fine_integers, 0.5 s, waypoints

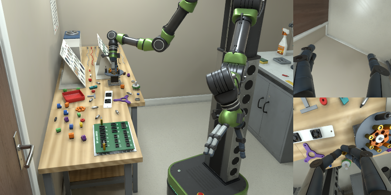R 475 -549 943, -3 -5 -100, -42 -90 6, 1, tips 0 -9 145, 12 5 145, -12 14 147. L 532 686 1089, 33 34 -88, -94 6 -33, 126, tips 0 75 145, 12 -74 147, -12 -74 147. Base. Camera 1101 1258 1654, -40 -81 -43, -90 44 1
47525,-54943,94345,30143,-6723,-275,89,0,-873,14506,1152,478,14464,-1152,1373,14749,53169,68562,108942,-18661,18694,115,12610,0,7519,14543,1151,-7409,14653,-1152,-7409,14653,0,0,0

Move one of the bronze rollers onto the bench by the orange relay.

48091,-52943,90531,30185,-5990,-247,0,0,-629,14405,1152,425,14416,-1152,1052,14695,53204,68530,108945,-18658,18688,104,12610,0,7519,14543,1152,-7410,14652,-1152,-7410,14652,9,4,7
